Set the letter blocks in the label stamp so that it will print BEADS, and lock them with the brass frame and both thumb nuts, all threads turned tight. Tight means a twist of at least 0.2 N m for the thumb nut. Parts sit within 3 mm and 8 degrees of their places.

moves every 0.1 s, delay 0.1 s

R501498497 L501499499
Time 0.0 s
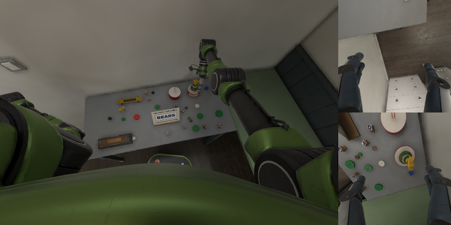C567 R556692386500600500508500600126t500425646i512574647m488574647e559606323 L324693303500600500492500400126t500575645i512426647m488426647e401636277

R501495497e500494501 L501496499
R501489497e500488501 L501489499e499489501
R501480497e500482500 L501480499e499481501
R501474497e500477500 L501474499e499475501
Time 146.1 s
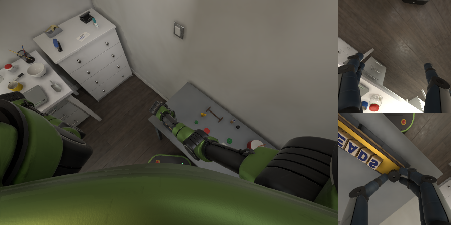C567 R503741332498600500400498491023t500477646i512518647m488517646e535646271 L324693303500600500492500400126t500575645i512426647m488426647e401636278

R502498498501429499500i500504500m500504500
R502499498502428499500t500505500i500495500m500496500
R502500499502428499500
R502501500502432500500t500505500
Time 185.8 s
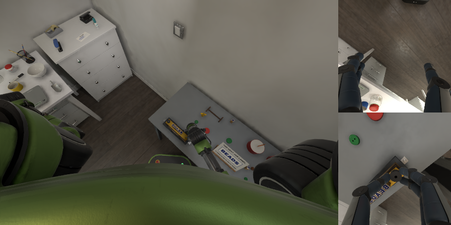C567 R538732303501600500512500401017t500484645i512518647m488517646e573649211 L324693303500600500492500400126t500575645i512426647m488426647e400635278

R488512496
R495509498
hold
hold
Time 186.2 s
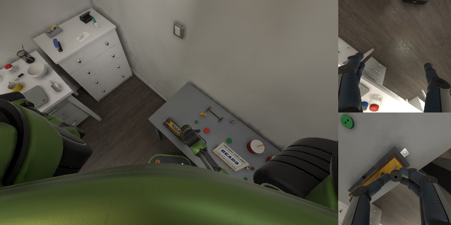C567 R532736302500600500518500402017t500484645i512518647m488517646e575650214 L324693303500600500492500400126t500575645i512426647m488426647e400635278

hold
hold
R506502500
R511504501500499501500
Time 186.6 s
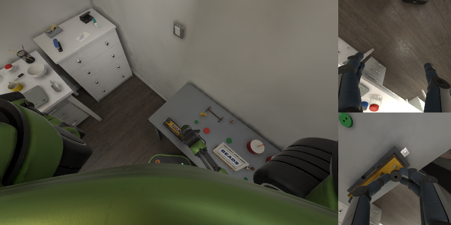C567 R532737302500600500518500402017t500484645i512518647m488517646e575650215 L324693303500600500492500400126t500575645i512426647m488426647e400635278

R511505501
hold
R504502500501500500500
hold
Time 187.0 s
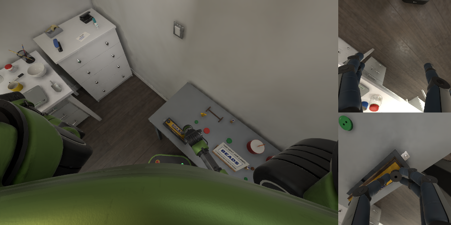C567 R534738302499600500519500402017t500484645i512518647m488517646e574650213 L324693303500600500492500400126t500575645i512426647m488426647e400635278

hold
Ri500491497m500495499
hold
hold
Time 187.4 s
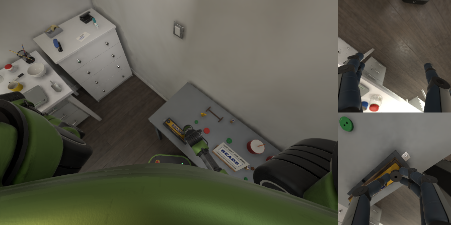C567 R535738302499600500519500402017t500484645i512518647m488517646e574649213 L324693303500600500492500400126t500575645i512426647m488426647e400635278

hold
R500500499500500499500
R500501499
R500503499
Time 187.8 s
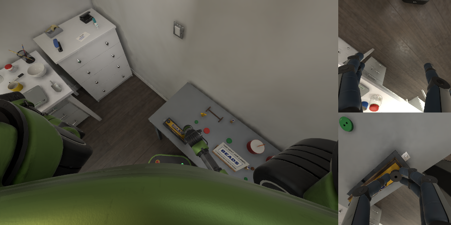C567 R534738302500600500519500402017t500484645i512518647m488517646e574649213 L324693303500600500492500400126t500575645i512426647m488426647e400635278

R501504499
R501505499
R501506499
R501506499
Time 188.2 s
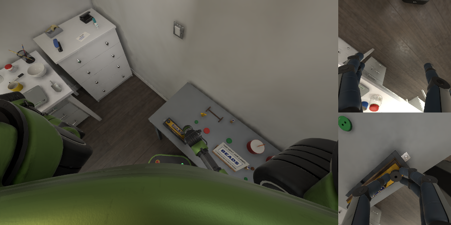C567 R534740302500600500519500402017t500484645i512518647m488517646e574650214 L324693303500600500492500400126t500575645i512426647m488426647e400635278

R501505499
hold
R501499499
hold
hold
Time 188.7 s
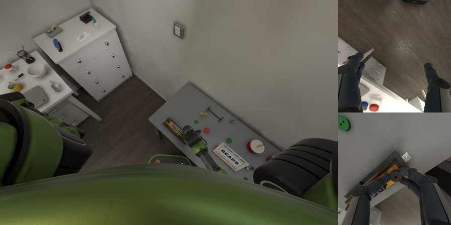C567 R535741302500600500519500402017t500483645i512518646m488517646e573650215 L324693303500600500492500400126t500575645i512426647m488426647e400635278

hold
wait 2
R500500499499515500500
R501501499499529500500t500511496i500489496m500492497
R501500499500541500500t500512496i500488496m500491497
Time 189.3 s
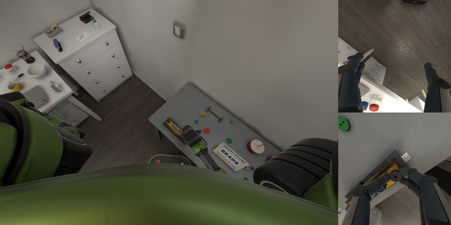C567 R535741302500600500516500401017t500483645i512518646m488517646e574650215 L324693303500600500492500400126t500575645i512426647m488426647e400635278

R501500499501552500500m500492497
R501500499501562500500
R501500500501569499500
R501500500501572499500
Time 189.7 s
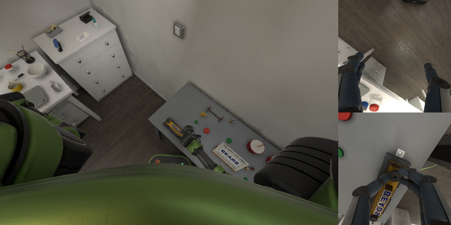C567 R535741302499600499465498406016t500483646i512516646m488515645e574651220 L324693303500600500492500400126t500575645i512426647m488426647e400635278

R500500499501573499500
R500500499500571499500t500510496i500492497m500495498
R500500499500552498500t500504499i500497499m500498500
R499500499500527499500t500499500i500501500m500501500
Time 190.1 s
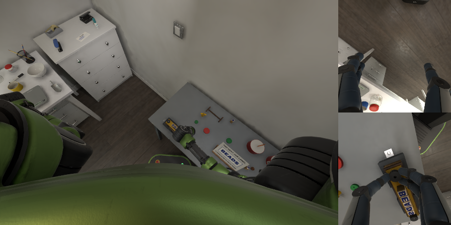C567 R535741302499600500409499459016t500482646i512516646m488515645e568654230 L324693303500600500492500400126t500575645i512426647m488426647e400635278

R499500499500492499500t500499500i500502500m500502500
R499500499499463500500t500498500i500504500m500504500
R500500499499443500500t500497499i500505500m500505500
R501499499500433500500i500503500m500503500
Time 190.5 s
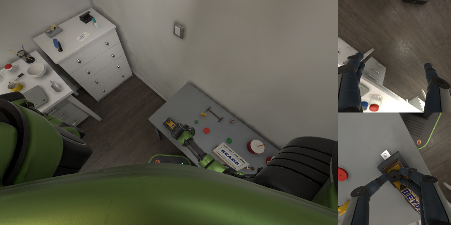C567 R535741302500600500406500466022t500479646i512518646m488517645e567654232 L324693303500600500492500400126t500575645i512426647m488426647e401635278

R501499499501430500500
R502499499501429500500t500504500i500498500m500499501
R502499499501435501500i500496500m500498501
R502499499501443501500t500504500m500497501
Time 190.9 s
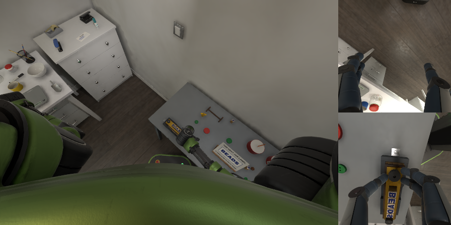C567 R534741302500600498454498411026t500478645i512521646m488520646e573652223 L324693303500600500492500400126t500575645i512426647m488426647e400636278

R501499500502450501500t500499500i500496501m500496501
R501499500502465501500t500502499i500501500m500500499
R501499501502482501500t500507498i500498499m500498499
R501500500501505501500t500511497i500495498m500496498
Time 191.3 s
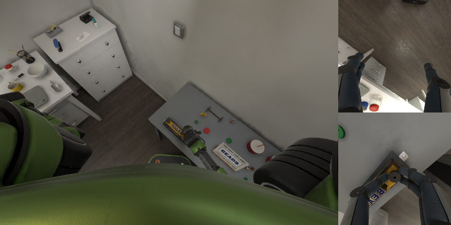C567 R535741302501600498511498401021t500479646i512518647m488517647e574650215 L324693303500600500492500400126t500575645i512426647m488426647e400635278

R501500499501524501500t500507498i500495498m500496499
R501500499501539500500t500506498i500494498m500495498
R501500499501552500500t500508497i500494498m500495498
R501499499501562500500t500510496i500493498m500495498
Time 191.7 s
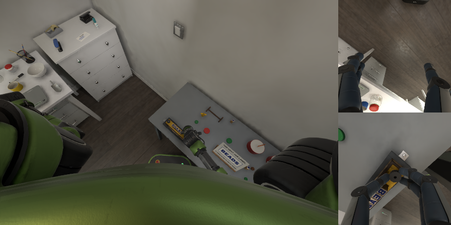C567 R535741302500600499496499400018t500482645i512517646m488516646e574650217 L324693303500600500492500400126t500575645i512426647m488426647e400635278

R501499500501569499500t500511496
R501499500501572499500t500512496i500493498m500495499
R500499499501573498500
R500499499500571499500t500509497i500494498m500496499
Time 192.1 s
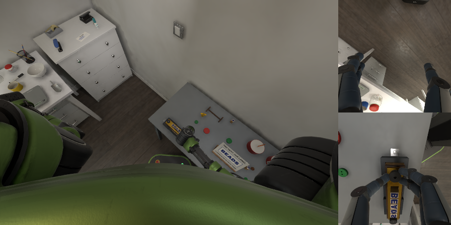C567 R535741302499600499432499426017t500482645i512517646m488515645e572653225 L324693303500600500492500400126t500575645i512426647m488426647e400635278

R500499499500553499500t500503499i500498499m500499499
R500499500500528499500t500499500i500501500m500501500
R500499499500493499500t500498500i500502500m500503500
R500498499499463499500t500498500i500504500m500504500
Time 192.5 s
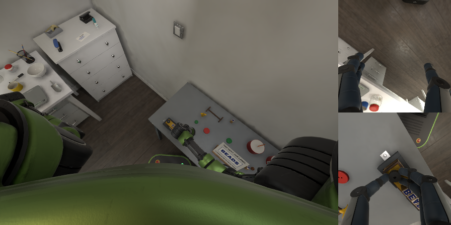C567 R535741302500600500402500479019t500480645i512517646m488515645e566654233 L324693303500600500492500400126t500575645i512426647m488426647e400635278

R500498499499443500500i500503500
R501499499500433500500
R501499499501430500500
R502499499501429500500t500499500i500498501m500499501
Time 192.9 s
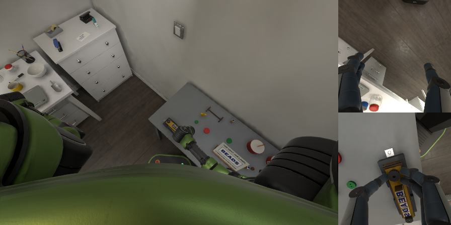C567 R535741302500600499424499435025t500478645i512520646m488519645e570653228 L324693303500600500492500400126t500575645i512426647m488426647e401636278

R501499499501435501500i500497500m500498501
R501500499501443501500i500496500
R501500500502451501500t500501500i500499500m500501500
R502500501502465501500i500499500m500499500
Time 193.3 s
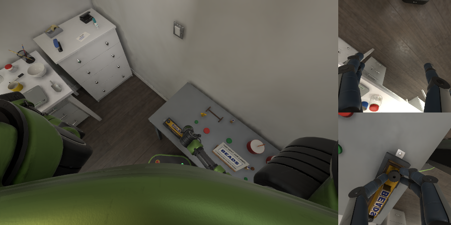C567 R534741302501600497487498401024t500477645i512518646m488518646e574651218 L324693303500600500492500400126t500575645i512426647m488426647e400635278

R502499501502482501500t500504500i500498500m500497500
R502499500501504501500t500504500i500501500
R501500499501524500500t500504500
R501500500501539500500t500502499i500498499
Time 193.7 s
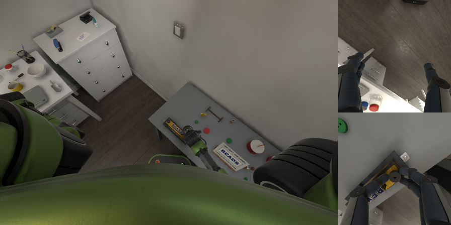C567 R535741302500600499514499401020t500480645i512518647m488516646e574650215 L324693303500600500492500400126t500575645i512426647m488426647e400635278

R501500500501552500500t500506497i500494498m500496498
R501499500501561500500t500511496i500491497m500492497
R501499501501568499500m500493497
R501499500501571499500t500511496i500492498
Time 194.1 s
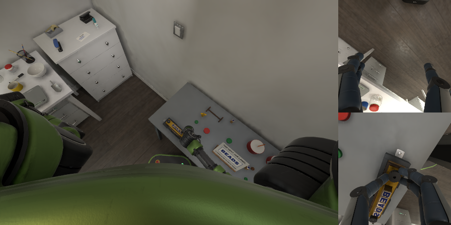C567 R535741302499600499465498406017t500481645i512516646m488514646e574651220 L324693303500600500492500400126t500575645i512426647m488426647e400635278

R500498500501573499500t500511496m500494498
R500498500500570499500t500509497i500493498m500495498
R500498500500552499500t500503499i500498499m500498499
R500499500499527499500t500499500i500501500m500501500
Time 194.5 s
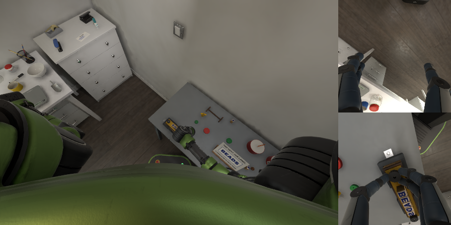C567 R535741302499600500409499459016t500481645i512516646m488513645e568654230 L324693303500600500492500400126t500575645i512426647m488426647e400635278

R500498499499492499500t500498500i500502500m500502500
R500498499499462500500t500497500i500503500m500503500
R500498499500442500500m500503500
R501499498500433500500
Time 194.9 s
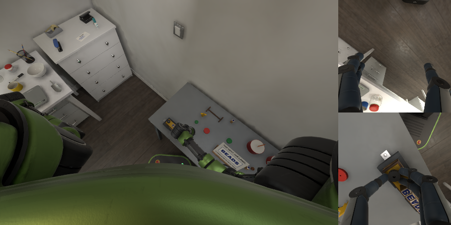C567 R535741302500600499406500466022t500478645i512518646m488515645e567654232 L324693303500600500492500400126t500575645i512426647m488426647e401636278

R501499499501430500500i500502500m500503500
R501499499501429501500t500502501i500498501m500499501
R501499499501435501500t500504501i500496501m500497501
R501500499502442501500m500497501
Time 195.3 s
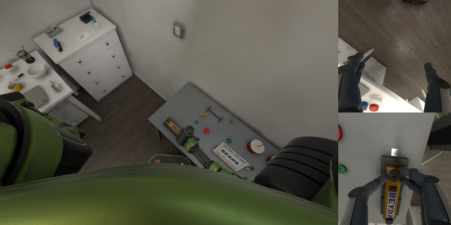C567 R534741302500600498454498411024t500477645i512520646m488518646e573652223 L324693303500600500492500400126t500575645i512426647m488426647e400636278

R501500500502450501500t500501500i500499500m500501500
R501500501502465501500t500505498i500497498m500498499
R501499501502482501500t500510496i500493497m500494498
R501499500502504501500t500511495i500491496m500492497
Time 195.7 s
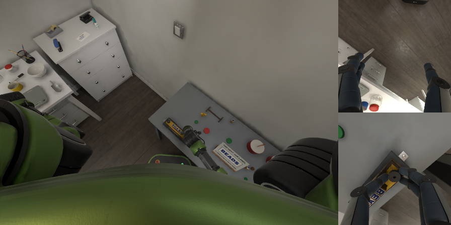C567 R534741302501600498510498401020t500480646i512518647m488516646e574650216 L324693303500600500492500400126t500575645i512426647m488426647e400635278

R501499500501524500500t500507497i500493497m500495498
R501499500501538500500t500507498i500492497m500495498
R501499500501551500500t500508498i500492498
R501499500501561500500m500495499
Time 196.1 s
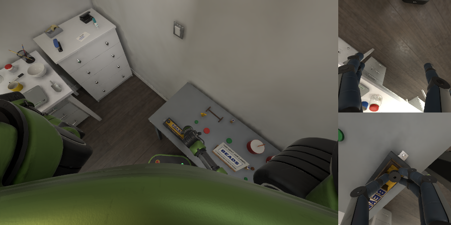C567 R535741302500600499495499400017t500481645i512517646m488514646e574650217 L324693303500600500492500400126t500575645i512426647m488426647e400635278

R501499501501568499500t500510497i500492498
R501499500501572499500t500512496i500491497m500494498
R500499500501573499500m500493498
R500499500500571499500i500490497m500493497
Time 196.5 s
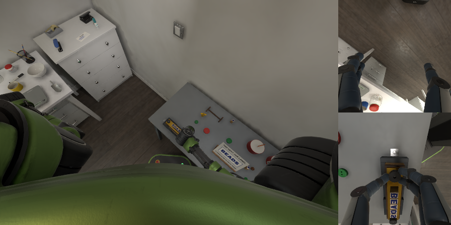C567 R535741302499600499432499427016t500481645i512516646m488514646e572653226 L324693303500600500492500400126t500575645i512426647m488426647e400635278

R500498499500553499500
hold
R500499499499513499500
hold
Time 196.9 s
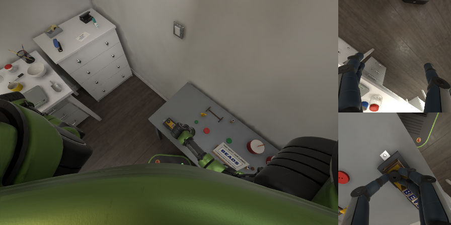C567 R535741302500600501402500481016t500481645i512516646m488513646e566654233 L324693303500600500492500400126t500575645i512426647m488426647e400635278

Rt500510496i500491497m500495498
Rt500512496m500494498
Rt500509497i500492497m500495498
R500499499500499500500t500504499i500497499m500498499
